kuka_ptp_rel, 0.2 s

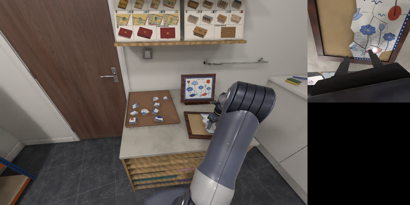R joints 36 43 75 0 62 -51, 474 -298 890, 0 0 -100, 26 -96 0, 59. Torso joints 455. Base. Camera 26 144 1492, 77 -7 -63, -10 -100 0

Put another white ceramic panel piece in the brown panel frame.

PTP_REL {A1 -0.12, A2 -0.08, A3 -0.14, A4 -0.01, A5 0.27, A6 0.13}
GRIP(70.1)
